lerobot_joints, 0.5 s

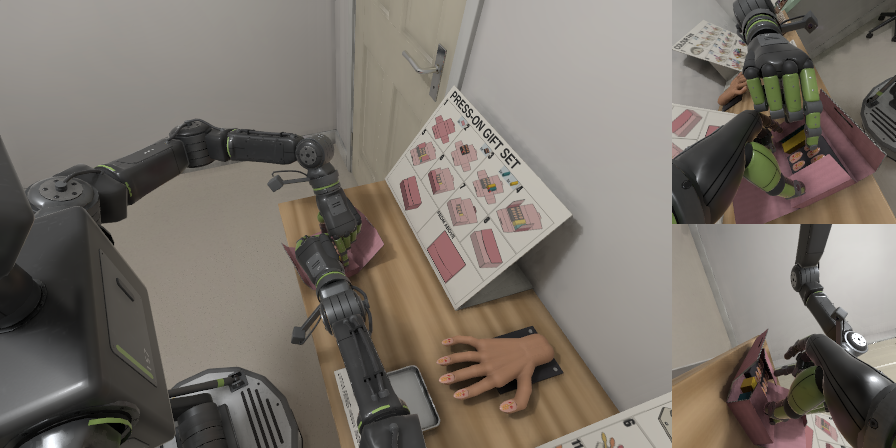R joints 85 30 -106 107 72 -2 -29, 439 101 866, 47 53 -71, -33 85 42, 51, tips 15 2 124, 15 91 125, 6 44 74, -10 40 66, -22 39 59. L joints 68 42 -66 92 99 -71 -45, 481 121 845, 0 -1 -100, -4 100 -1, 58, tips 16 3 124, 15 -97 126, 6 -43 74, -10 -40 66, -21 -39 60. Torso joints 331. Base. Camera 265 -346 1548, 27 58 -77, 90 -44 -2
{"right_j1.pos": 84.5, "right_j2.pos": 30.1, "right_j3.pos": -106.1, "right_j4.pos": 107.5, "right_j5.pos": 72.0, "right_j6.pos": -2.0, "right_j7.pos": -29.5, "right_grip.pos": 53, "right_thumb_x.pos": 15.0, "right_thumb_y.pos": 1.6, "right_thumb_z.pos": 124.2, "right_index_x.pos": 15.0, "right_index_y.pos": 91.3, "right_index_z.pos": 125.2, "right_middle_x.pos": 5.9, "right_middle_y.pos": 43.8, "right_middle_z.pos": 73.7, "right_ring_x.pos": -10.2, "right_ring_y.pos": 40.4, "right_ring_z.pos": 65.7, "right_little_x.pos": -21.6, "right_little_y.pos": 39.0, "right_little_z.pos": 59.3, "left_j1.pos": 67.6, "left_j2.pos": 42.4, "left_j3.pos": -66.1, "left_j4.pos": 92.3, "left_j5.pos": 99.3, "left_j6.pos": -71.0, "left_j7.pos": -44.8, "left_grip.pos": 61, "left_thumb_x.pos": 15.7, "left_thumb_y.pos": 3.0, "left_thumb_z.pos": 123.6, "left_index_x.pos": 15.1, "left_index_y.pos": -97.1, "left_index_z.pos": 125.6, "left_middle_x.pos": 6.0, "left_middle_y.pos": -43.5, "left_middle_z.pos": 74.0, "left_ring_x.pos": -10.0, "left_ring_y.pos": -39.9, "left_ring_z.pos": 65.9, "left_little_x.pos": -21.5, "left_little_y.pos": -39.3, "left_little_z.pos": 59.7, "t1.pos": 330.9, "forward.pos": 0.0, "left.pos": 0.0, "turn_left.pos": 0.0}

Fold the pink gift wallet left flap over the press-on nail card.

{"right_j1.pos": 75.6, "right_j2.pos": 32.7, "right_j3.pos": -91.9, "right_j4.pos": 114.3, "right_j5.pos": 63.8, "right_j6.pos": -14.6, "right_j7.pos": -25.3, "right_grip.pos": 54, "right_thumb_x.pos": 16.0, "right_thumb_y.pos": 1.3, "right_thumb_z.pos": 124.2, "right_index_x.pos": 14.6, "right_index_y.pos": 90.9, "right_index_z.pos": 124.9, "right_middle_x.pos": 5.8, "right_middle_y.pos": 43.8, "right_middle_z.pos": 73.8, "right_ring_x.pos": -10.3, "right_ring_y.pos": 39.9, "right_ring_z.pos": 66.2, "right_little_x.pos": -20.7, "right_little_y.pos": 39.5, "right_little_z.pos": 59.3, "left_j1.pos": 67.4, "left_j2.pos": 42.4, "left_j3.pos": -66.1, "left_j4.pos": 92.1, "left_j5.pos": 99.3, "left_j6.pos": -71.0, "left_j7.pos": -45.0, "left_grip.pos": 61, "left_thumb_x.pos": 14.8, "left_thumb_y.pos": 3.0, "left_thumb_z.pos": 124.6, "left_index_x.pos": 15.3, "left_index_y.pos": -96.2, "left_index_z.pos": 126.1, "left_middle_x.pos": 6.5, "left_middle_y.pos": -43.6, "left_middle_z.pos": 73.6, "left_ring_x.pos": -10.0, "left_ring_y.pos": -39.9, "left_ring_z.pos": 65.9, "left_little_x.pos": -21.3, "left_little_y.pos": -39.3, "left_little_z.pos": 59.8, "t1.pos": 331.2, "forward.pos": 0.2, "left.pos": 0.1, "turn_left.pos": 0.0}
